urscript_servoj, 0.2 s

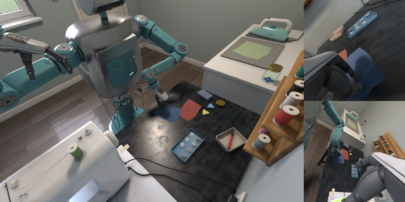R joints 86 75 -10 109 127 -115 -6, 310 -360 452, 0 0 -100, 50 87 0, 96, tips 15 -12 123, 21 106 124, 4 106 125. L joints 71 21 -95 117 24 -98 104, 423 44 23, -4 -1 -100, -99 -15 4, 0, tips 16 -36 123, 16 -57 124, 7 -45 64. Torso joints 242. Camera 841 -398 693, -53 46 -71, 72 69 -9
servoj([1.4997, 1.3134, -0.1830, 1.8996, 2.2137, -2.0088, -0.1043]) # right
rq_move(0) # right
set_thumb([0.015, -0.012, 0.123]) # right
set_index([0.021, 0.106, 0.124]) # right
set_middle([0.004, 0.106, 0.125]) # right
servoj([1.2355, 0.3741, -1.6599, 2.0475, 0.4271, -1.7124, 1.8143]) # left
rq_move(255) # left
set_thumb([0.016, -0.036, 0.123]) # left
set_index([0.016, -0.057, 0.124]) # left
set_middle([0.007, -0.045, 0.064]) # left
set_torso([0.242])

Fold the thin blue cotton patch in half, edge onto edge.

servoj([1.2756, 0.3970, -1.5679, 2.0381, 0.5740, -1.7016, 1.7406]) # left
set_thumb([0.016, -0.037, 0.122]) # left
set_index([0.016, -0.056, 0.123]) # left
